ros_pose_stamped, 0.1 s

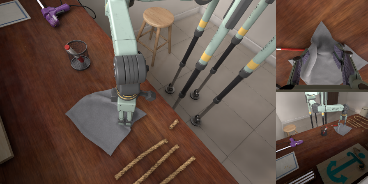R 442 535 773, 1 -4 -100, -15 99 -4, 70. Camera 409 791 1312, 0 -54 -84, -98 -16 10
pose: {position: {x: 0.4421, y: 0.5347, z: 0.7730}, orientation: {x: -0.075, y: 0.997, z: -0.019, w: 0.004}}
gripper: {position: 0.0697}

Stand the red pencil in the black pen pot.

pose: {position: {x: 0.4417, y: 0.5378, z: 0.7701}, orientation: {x: -0.075, y: 0.997, z: -0.018, w: 0.003}}
gripper: {position: 0.0744}
